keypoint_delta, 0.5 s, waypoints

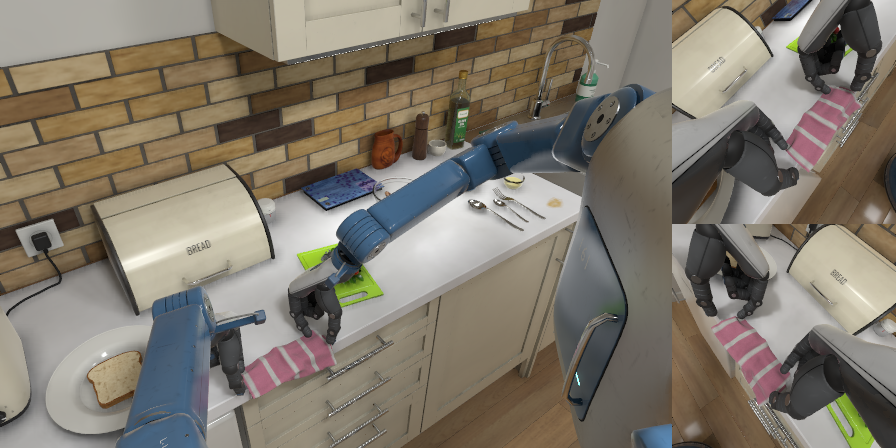R -52 828 754, 9 97 -23, -85 19 49, 22, tips 21 36 177, 22 97 178, 9 62 105, -14 57 94, -30 55 85. L -211 828 642, 17 97 -16, 18 -19 -97, 23, tips 21 -35 177, 21 -97 178, 9 -61 106, -14 -57 93, -30 -55 85. Camera 1765, -1 58 82, 100 2 0

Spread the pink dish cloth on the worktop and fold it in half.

R517503476506499496498501501t500500500i500501500m500500500r500500500l500500500 L514503479501498492500501501t500500500i500499500m500500500r500500500l500500500
